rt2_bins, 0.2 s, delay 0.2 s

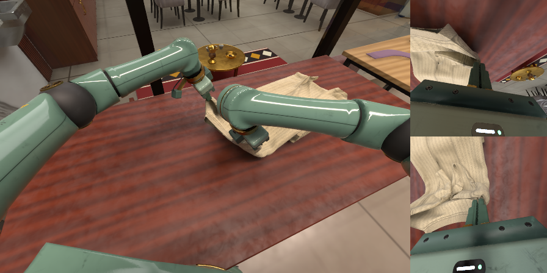R 478 -83 140, 34 -29 -89, -76 -65 -8, 2. L 655 72 141, 33 -28 -90, 76 64 8, 2. Base. Head 8 52. Camera 145 10 556, 61 9 -79, 14 -99 0

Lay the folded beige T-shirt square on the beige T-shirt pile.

0 132 122 136 137 131 128 255 132 122 136 135 131 128 255 128 128 128 128 128
